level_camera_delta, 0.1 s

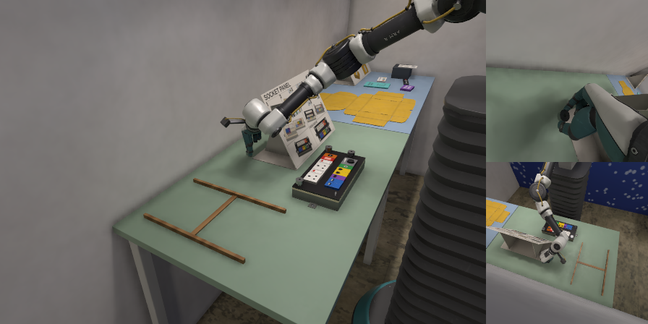R 1 547 1074, 4 100 4, -18 -3 98, 11, tips 15 27 124, 15 64 126, 6 44 67, -10 41 60, -21 40 55. Base. Camera 599, -2 48 87, 100 4 0

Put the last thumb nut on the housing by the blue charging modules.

R500479485508487492489t500505499i500495499m500500499r500500500l501500499 B500500500
